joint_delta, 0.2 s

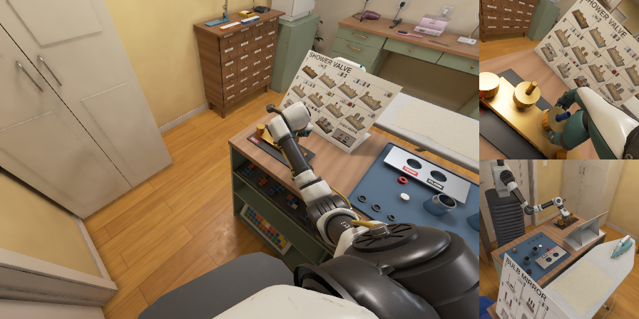R joints 21 26 86 -5 -86 56, 498 -487 65, 1 1 -100, 49 -87 0, 43, tips 14 17 124, 24 75 125, 6 74 125, -10 41 57, -22 42 51. Torso joints 405. Base. Head -25 50. Camera 65 -37 643, 57 -27 -77, -42 -91 0

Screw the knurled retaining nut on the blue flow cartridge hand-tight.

R609430346347384730485t505533491i498484497m500485495r500502499l500500500 B500500500 E500500
